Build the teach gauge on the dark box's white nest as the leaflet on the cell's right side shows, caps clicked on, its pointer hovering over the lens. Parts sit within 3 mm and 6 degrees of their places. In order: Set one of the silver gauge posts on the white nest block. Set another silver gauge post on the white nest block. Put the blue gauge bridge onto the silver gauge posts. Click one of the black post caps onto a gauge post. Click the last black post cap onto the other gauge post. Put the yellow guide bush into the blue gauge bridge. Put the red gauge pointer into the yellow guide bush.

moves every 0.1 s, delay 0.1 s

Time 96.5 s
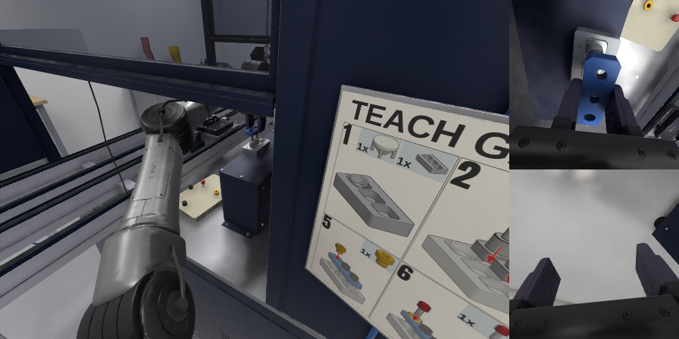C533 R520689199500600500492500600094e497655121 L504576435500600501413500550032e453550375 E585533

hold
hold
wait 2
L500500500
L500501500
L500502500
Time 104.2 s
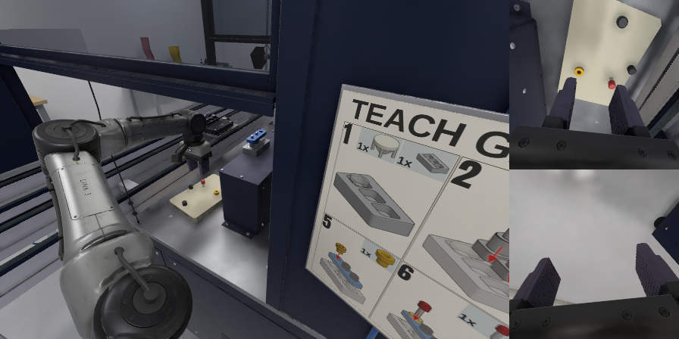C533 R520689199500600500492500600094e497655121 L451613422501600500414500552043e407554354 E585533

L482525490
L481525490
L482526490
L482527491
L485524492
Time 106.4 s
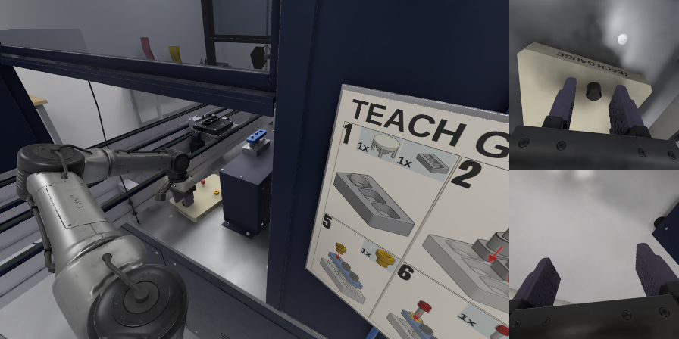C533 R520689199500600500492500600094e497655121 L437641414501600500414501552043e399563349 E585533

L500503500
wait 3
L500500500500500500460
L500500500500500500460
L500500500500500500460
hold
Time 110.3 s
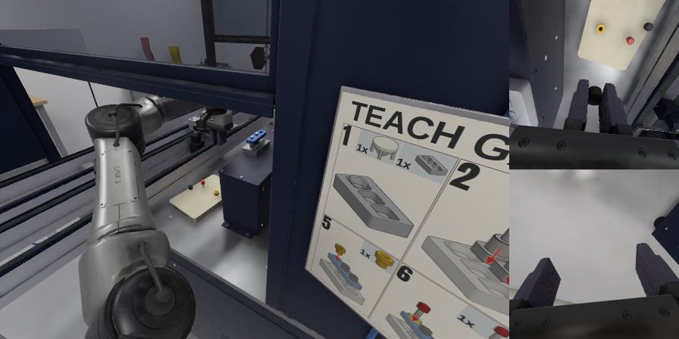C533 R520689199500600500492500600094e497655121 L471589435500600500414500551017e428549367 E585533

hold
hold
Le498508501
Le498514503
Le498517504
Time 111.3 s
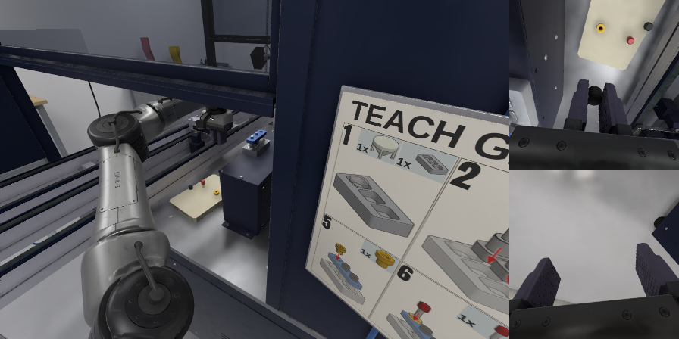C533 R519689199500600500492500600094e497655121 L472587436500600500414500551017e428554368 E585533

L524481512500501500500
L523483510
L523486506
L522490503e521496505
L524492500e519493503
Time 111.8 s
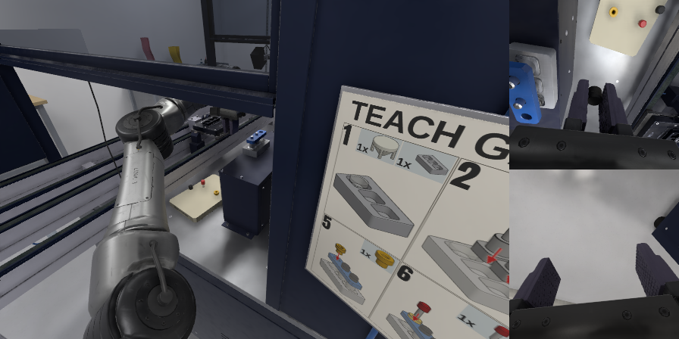C533 R519689199500600500492500600094e497655121 L484579440500600500415500552017e442553373 E585533

L527493498e518494503
L530493495500499499500e517495503
L531495493e517492502
L528496492e515493501
L524497492e512496501
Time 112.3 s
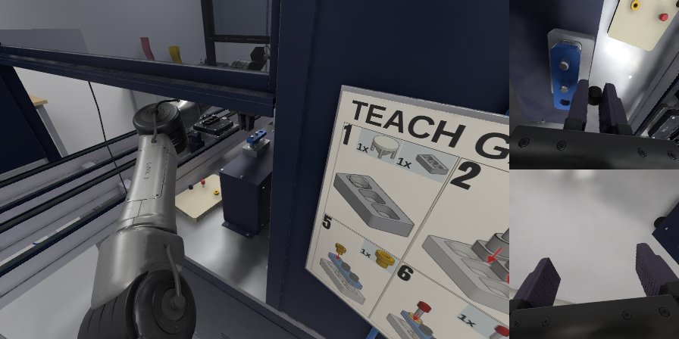C533 R520689199500600500492500600094e497655121 L499576437500600500414500551017e451550374 E585533

L519499493500500500500
L514500494
L507500497
hold
L500500500
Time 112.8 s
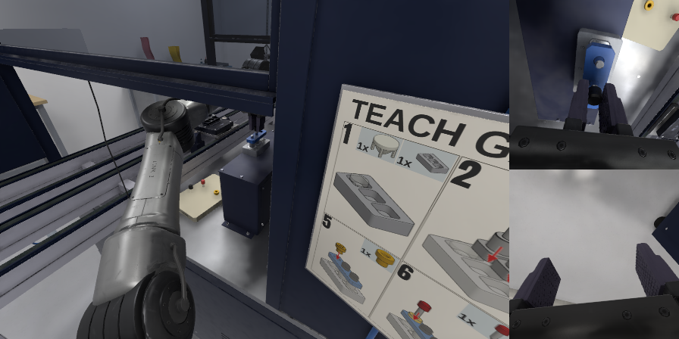C533 R520689199500600500492500600094e497655121 L505576435500600500414500551017e454549375 E585533

hold
L500501500
L500502500
L500503500
hold
L500502501
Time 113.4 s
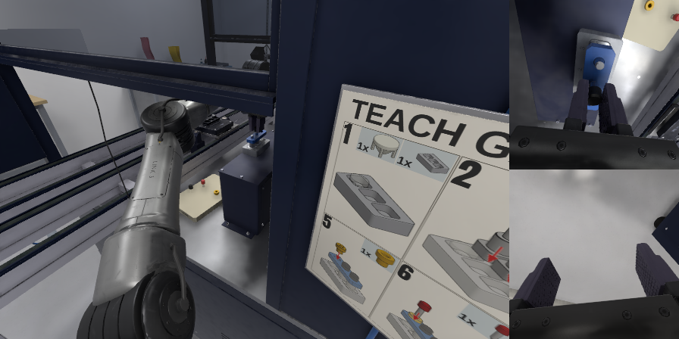C533 R520689199500600500492500600094e497655121 L505577435500600500414500551017e453550375 E585533

L500502501
L500503500
hold
L500502500
L500502500
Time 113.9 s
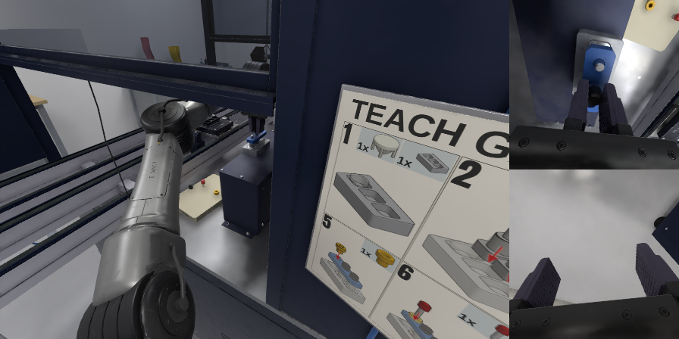C533 R520689199500600500492500600094e497655121 L505578435500600500414500551017e453550375 E585533

L500502500
L500502500
hold
L500502500
hold
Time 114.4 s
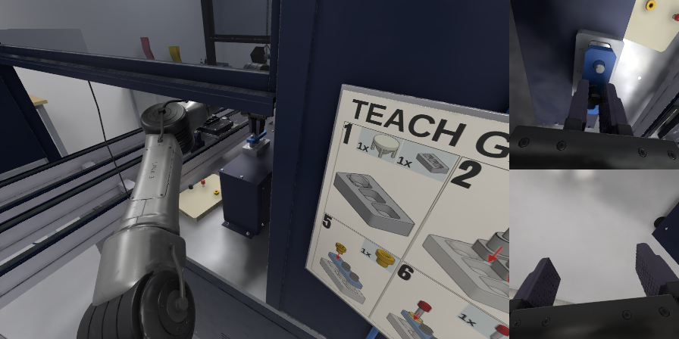C533 R520689199500600500492500600094e497655121 L505579435500600500414500551017e453551375 E585533

L501502500
L500502500
L500502500
L500501500
L500502500
L500502500
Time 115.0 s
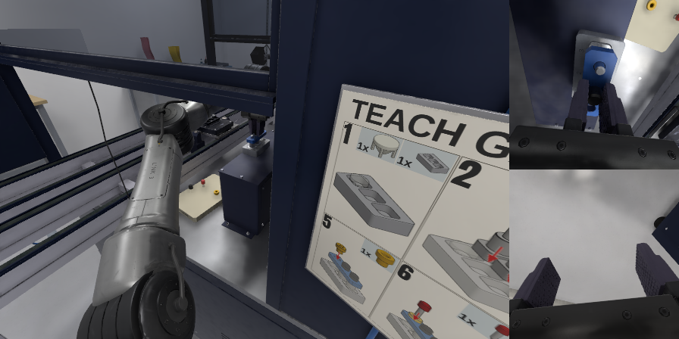C533 R520689199500600500492500600094e497655121 L505579435500600500414500551017e453551375 E585533

L500502500
L500502500
L500502500
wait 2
L500503500
hold
L500504499
L500505499
hold
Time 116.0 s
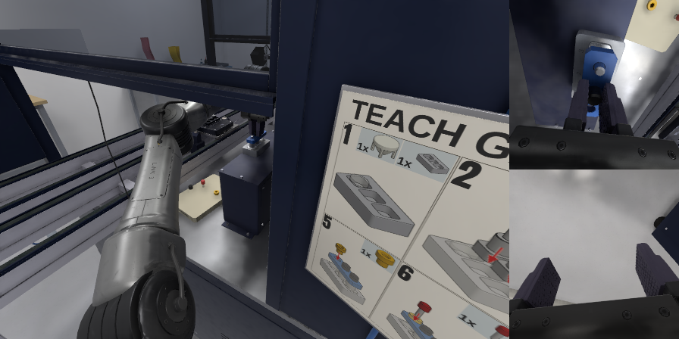C533 R520689199500600500492500600094e497655121 L505580435501600500414500551017e452551375 E585533

hold
L501504500
L501503500
L500501500
L500500500
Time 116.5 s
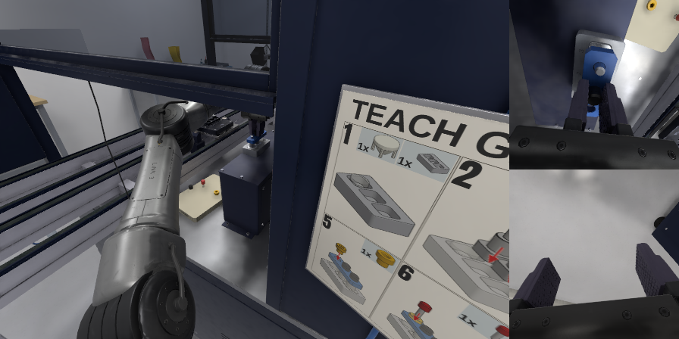C533 R520689199500600500492500600094e497655121 L505580435500600500414500551017e453551375 E585533

hold
L500499499
hold
L500499500
hold
hold
L500498500
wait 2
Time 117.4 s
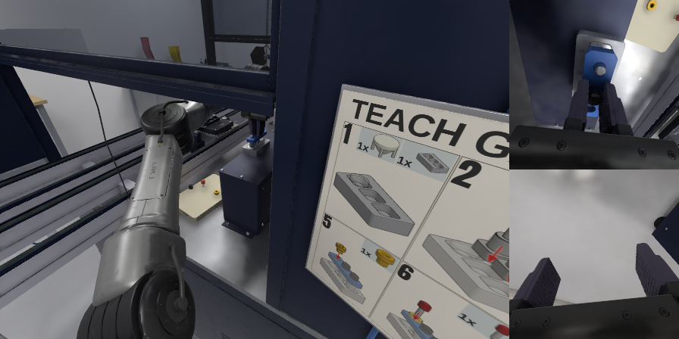C533 R520689199500600500492500600094e497655121 L505579435500600500414500551017e453551375 E585533

hold
L500500500
L500501500
L500502500
hold
L500501500
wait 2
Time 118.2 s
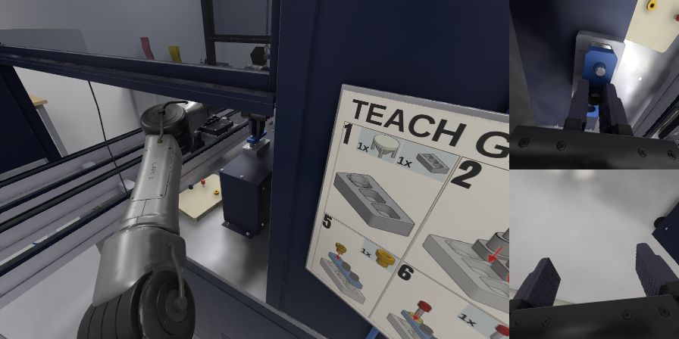C533 R520689199500600500492500600094e497655121 L505580435500600500414500551017e452551375 E585533

L500501500500500500517
hold
hold
hold
hold
hold
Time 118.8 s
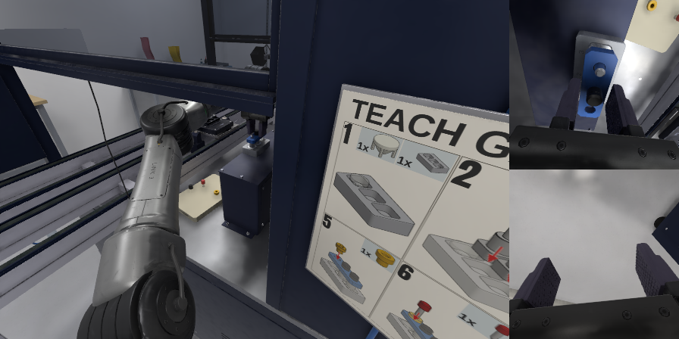C533 R520689199500600500492500600094e497655121 L505580435500600500414500551034e452551375 E585533

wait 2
L500494500
L500488500
L497487501500499500500
L492490503501497499500
L481494506502492499500
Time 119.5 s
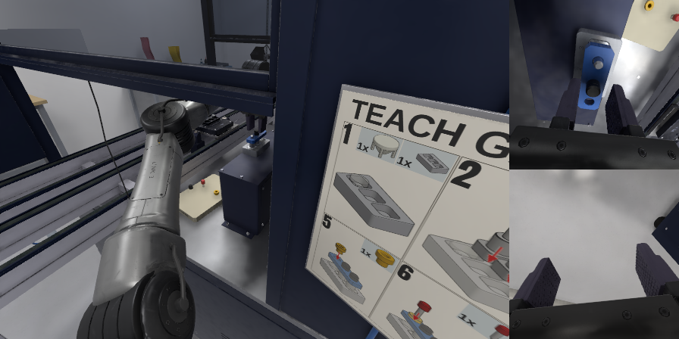C533 R520689199500600500492500600094e497655121 L504576435501600501413500550034e453550375 E585533

L471498509503488499500
L467504510503485499500
L467508508503483499500
L469510506503483499500
L469511505502483499500
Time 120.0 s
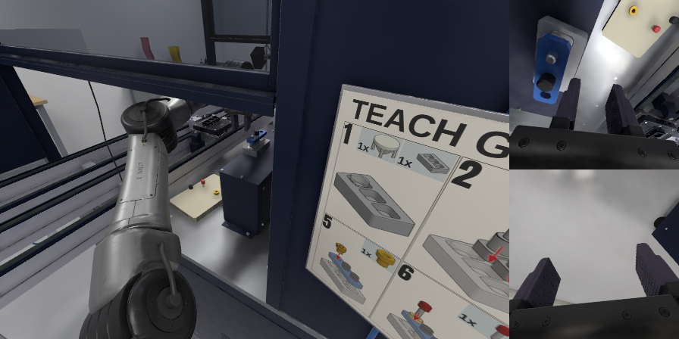C533 R520689199500600500492500600094e497655121 L487578440502600507403500523034e441549372 E585533

L470513503502482500500
L470514502502482501500e478496490
L470516501503483501500e478495490
L470518500503483500500
L471519499502483500500
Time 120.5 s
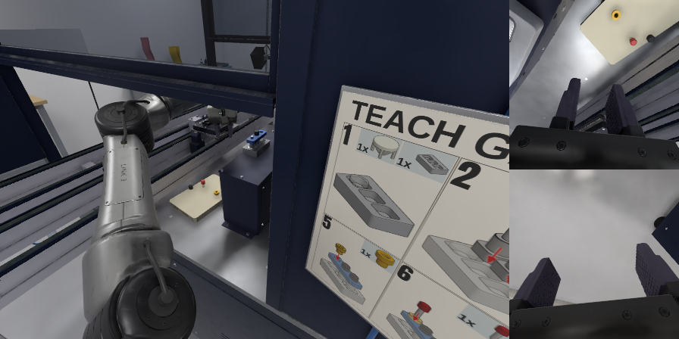C533 R520689199500600500492500600094e497655121 L473586441499599511400500495034e430548367 E585533

L471520499502482501500
L472521499502482501500
L472523498502483501500
L474524498502483500500
L476524498502483500500
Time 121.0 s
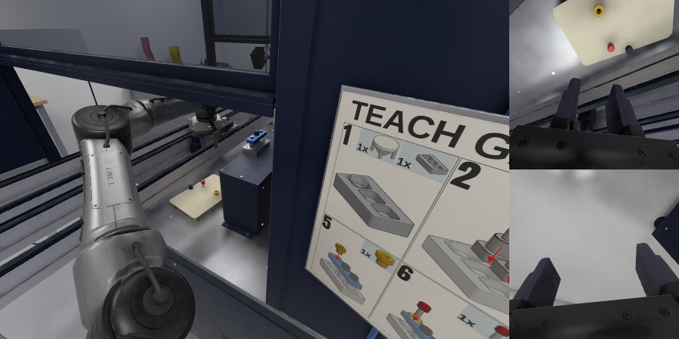C533 R520689199500600500492500600094e497655121 L458597440494599513407500464034e421549363 E585533

L477524498502483501500
L478524499502483501500
L479525499502482501500
L480526499502482501500
L481528499501482501500
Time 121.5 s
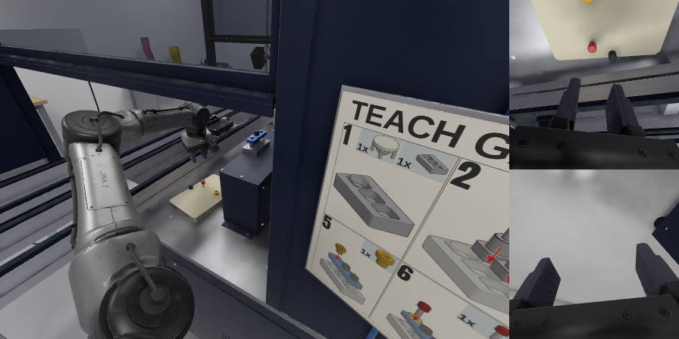C533 R520689199500600500492500600094e497655121 L447610439489598514423500437034e417551361 E585533

L482529500501482501500
L483529500501481501500
L484529499501482501500
L487527499501484501500
L490523500500487501500
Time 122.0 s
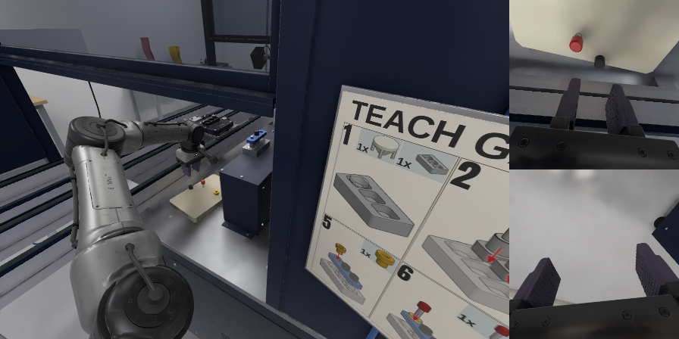C533 R520689199500600500492500600094e497655121 L438626439483598511448500414034e417555362 E585533

L494517500500490500500
L496512500500493500500
L498506500
hold
L500500500
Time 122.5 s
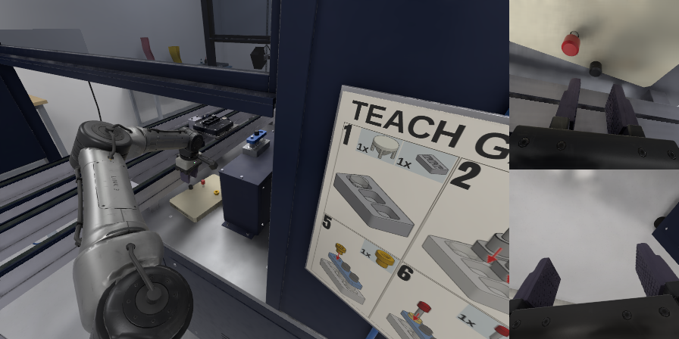C533 R520689199500600500492500600094e497655121 L437631439482598509456500410034e418557363 E585533

hold
L500500500500500500496
L500502500
L500505500
L500506500
L500506500
L500506500
L500506500
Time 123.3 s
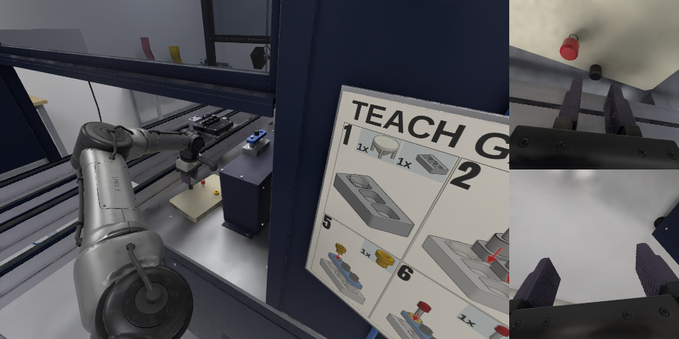C533 R520689199500600500492500600094e497655121 L437633439482598509456500410030e418558364 E585533

L500506500
L500506500
L499506500
L499505500
L500505499
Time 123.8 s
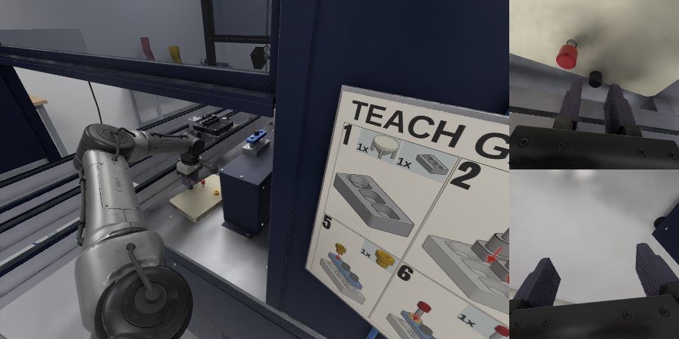C533 R520689199500600500492500600094e497655121 L436636439482598509456500410030e419560364 E585533

L500506499
L500506500
L500506500
L501506500
L500506500
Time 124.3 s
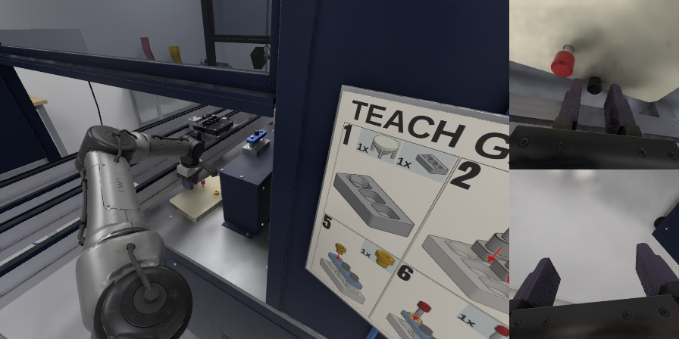C533 R520689199500600500492500600094e497655121 L436639439482598509456500410030e419561365 E585533

L500505500
L499505500
L500504500
L500503500
hold
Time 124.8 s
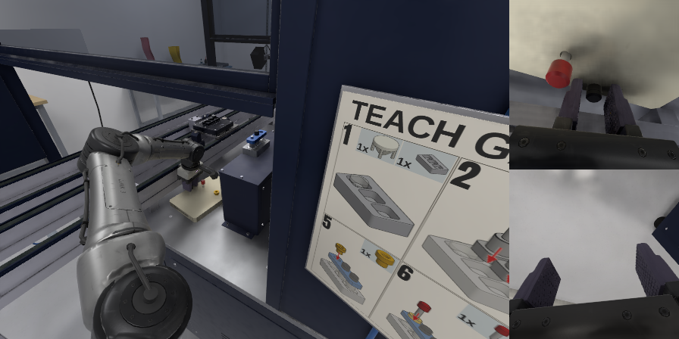C533 R520689199500600500492500600094e497655121 L436642439482598509456500410030e420562365 E585533

L500502500
hold
hold
hold
L500500500500499500470
hold
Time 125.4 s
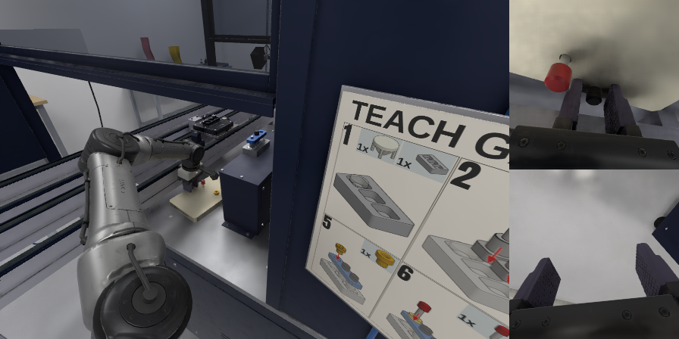C533 R520689199500600500492500600094e497655121 L436642439482598509456500410030e420562365 E585533

hold
hold
hold
hold
hold
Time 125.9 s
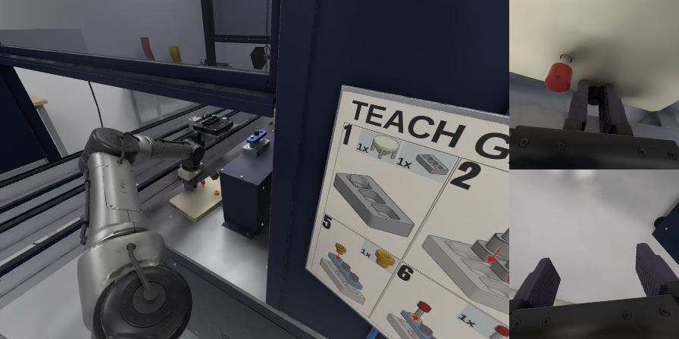C533 R520689199500600500492500600094e497655121 L436642439482598509456500410017e420562366 E585533

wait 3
L500495500
L500489500
L500483500
L500479500
L501474500500501500500
L502470500500502500500
